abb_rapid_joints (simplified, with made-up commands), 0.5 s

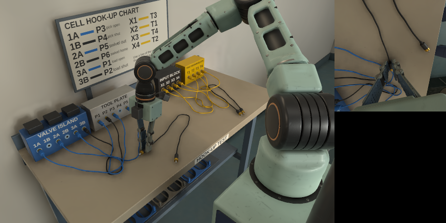R joints 46 62 63 111 -63 53 -50, 480 40 25, -2 12 -99, -99 -15 0, 13. Torso joints 414. Base. Camera -83 446 620, 61 -56 -55, -69 -72 -4
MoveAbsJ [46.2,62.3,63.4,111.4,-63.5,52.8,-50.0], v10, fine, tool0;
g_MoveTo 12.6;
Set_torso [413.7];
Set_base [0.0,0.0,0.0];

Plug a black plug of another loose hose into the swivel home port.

MoveAbsJ [48.8,57.2,68.2,110.4,-57.0,56.8,-46.4], v150, fine, tool0;
g_MoveTo 0.0;
Set_torso [412.4];
